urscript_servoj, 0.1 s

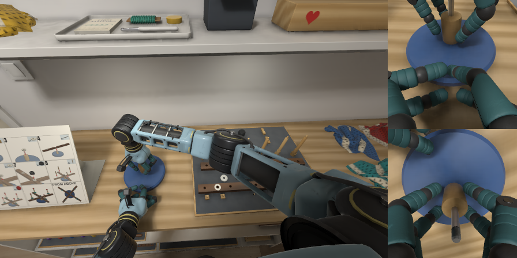R joints 60 1 -68 61 54 -91 8, 519 14 57, 1 1 -100, 71 70 1, 26, tips 18 -21 131, 19 21 131, -19 21 131, -19 -21 131. L joints 0 31 -53 115 -32 -43 150, 446 42 34, 84 -32 -45, -35 -94 0, 0, tips 1 -1 132, 19 -13 106, -19 -13 105, -19 13 105. Torso joints 722. Base. Head -24 46. Camera 125 -33 624, 64 -28 -72, -41 -91 0
servoj([1.0538, 0.0220, -1.1874, 1.0569, 0.9402, -1.5913, 0.1469]) # right
rq_move(196) # right
set_thumb([0.018, -0.021, 0.131]) # right
set_index([0.019, 0.021, 0.131]) # right
set_middle([-0.019, 0.021, 0.131]) # right
set_ring([-0.019, -0.021, 0.131]) # right
servoj([-0.0070, 0.5490, -0.9165, 2.0058, -0.5652, -0.7444, 2.6103]) # left
rq_move(255) # left
set_thumb([0.001, -0.001, 0.132]) # left
set_index([0.019, -0.013, 0.106]) # left
set_middle([-0.019, -0.013, 0.105]) # left
set_ring([-0.019, 0.013, 0.105]) # left
set_torso([0.722])
set_base([0.000, 0.000, 0.0000])
set_head([-0.4197, 0.7991])

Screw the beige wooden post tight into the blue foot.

servoj([1.0935, 0.0256, -1.2448, 1.0303, 1.0166, -1.5626, -0.4781]) # right
servoj([-0.0040, 0.5474, -0.9169, 1.9965, -0.5614, -0.7448, 2.6092]) # left
set_thumb([-0.002, -0.001, 0.131]) # left
set_middle([-0.019, -0.013, 0.106]) # left
set_ring([-0.019, 0.013, 0.106]) # left
set_base([0.000, 0.000, 0.0001])
